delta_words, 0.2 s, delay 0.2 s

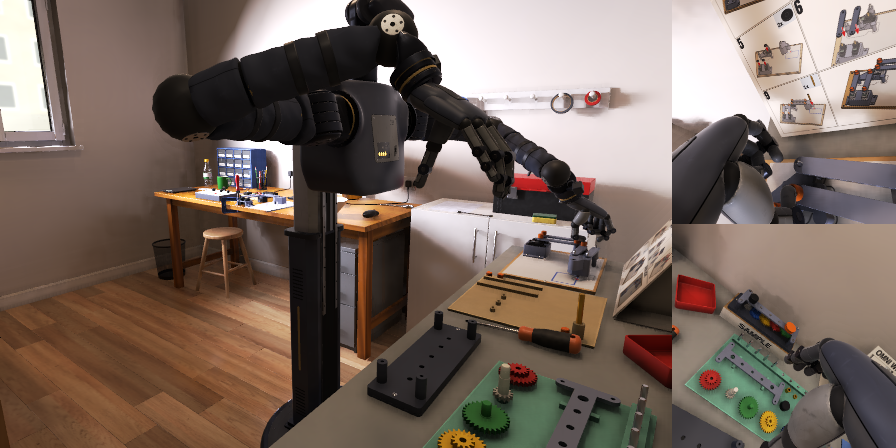R 171 75 574, 0 100 0, 81 0 -59, 96, tips 15 -12 123, 21 106 124, 4 106 125, -13 107 122, -28 104 102. L 715 314 1129, 3 100 0, -99 3 11, 16, tips 17 -25 107, 17 -68 108, 7 -44 74, -10 -40 66, -21 -39 59. Base. Camera 388, 0 22 97, 100 0 0

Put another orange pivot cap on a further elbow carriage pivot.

R up 1t500500500 L left 67 up 25 near 17 ccw 4 tipright 1 open 1t500500500i501500500m500500500r500500499l500500500
